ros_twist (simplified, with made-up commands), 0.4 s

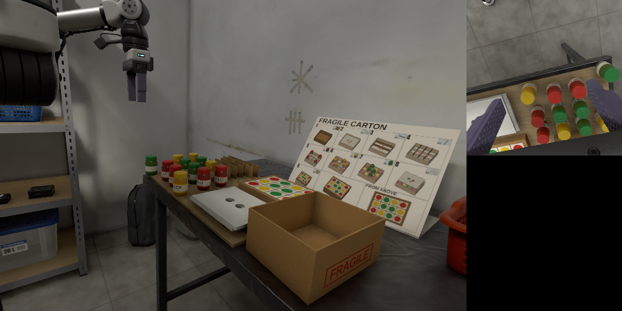R 477 180 300, -1 0 -100, -1 100 0, 93. Base. Camera 300 -546 302, 58 79 -22, 81 -58 6

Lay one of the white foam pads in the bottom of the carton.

twist: {linear: {x: 0.111, y: -0.160, z: -0.090}, angular: {x: -0.01, y: -0.01, z: 0.02}}
gripper: {position: 0.081}
cmd_vel: {linear: {x: 0.000, y: 0.000}, angular: {z: 0.000}}
